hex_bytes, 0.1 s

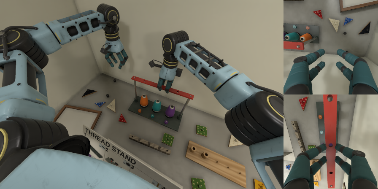R 115 400 375, 0 100 -1, 44 1 90, 17, tips 18 -17 130, 19 17 131, -19 17 130, -19 -16 131. L -130 356 509, 0 100 0, -92 0 38, 29, tips 19 23 131, 19 -22 131, -19 -22 131, -19 22 131. Base. Head 28 50. Camera 631, 0 77 64, 100 0 0

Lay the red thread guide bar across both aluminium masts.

7FE80481A800800800FAA800800800800800800800800800800800800800800800800800800BDA800800800800800800800800800800800800800800800800800
